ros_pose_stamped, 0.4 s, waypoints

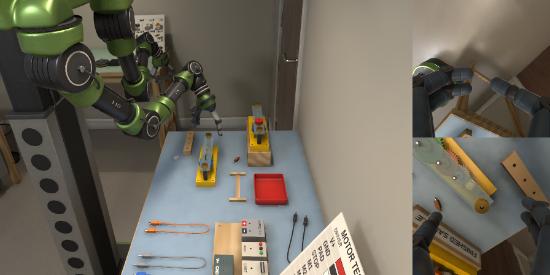R 371 281 128, 1 1 -100, -78 62 -1, 115, tips 0 -67 146, 12 65 147, -12 66 147. L 100 759 141, 0 0 -100, 85 53 0, 22, tips 0 20 130, 12 -19 130, -12 -19 131. Base. Camera 499 -1005 851, -9 85 -51, 100 7 -5
right_pose: {position: {x: 0.3715, y: 0.2815, z: 0.1280}, orientation: {x: -0.435, y: 0.900, z: 0.000, w: 0.007}}
right_gripper: {position: 0.1150}
right_thumb: {thumb_x: 0.0000, thumb_y: -0.0669, thumb_z: 0.1460}
right_index: {index_x: 0.0115, index_y: 0.0647, index_z: 0.1472}
right_middle: {middle_x: -0.0115, middle_y: 0.0656, middle_z: 0.1471}
left_pose: {position: {x: 0.1004, y: 0.7592, z: 0.1415}, orientation: {x: 0.486, y: 0.874, z: -0.002, w: 0.001}}
left_gripper: {position: 0.0219}
left_thumb: {thumb_x: 0.0000, thumb_y: 0.0202, thumb_z: 0.1296}
left_index: {index_x: 0.0115, index_y: -0.0186, index_z: 0.1302}
left_middle: {middle_x: -0.0115, middle_y: -0.0190, middle_z: 0.1306}
base: {forward: 0.0000, left: 0.0000, turn_left: 0.000}

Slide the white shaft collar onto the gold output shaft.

right_pose: {position: {x: 0.3305, y: 0.2644, z: 0.1238}, orientation: {x: -0.545, y: 0.838, z: 0.001, w: 0.005}}
right_gripper: {position: 0.0812}
right_thumb: {thumb_x: 0.0000, thumb_y: -0.0483, thumb_z: 0.1455}
right_index: {index_x: 0.0115, index_y: 0.0475, index_z: 0.1467}
right_middle: {middle_x: -0.0115, middle_y: 0.0472, middle_z: 0.1466}
left_pose: {position: {x: 0.1001, y: 0.7591, z: 0.1416}, orientation: {x: 0.486, y: 0.874, z: -0.001, w: 0.001}}
left_gripper: {position: 0.0222}
left_thumb: {thumb_x: 0.0000, thumb_y: 0.0203, thumb_z: 0.1295}
left_index: {index_x: 0.0115, index_y: -0.0187, index_z: 0.1302}
left_middle: {middle_x: -0.0115, middle_y: -0.0191, middle_z: 0.1305}
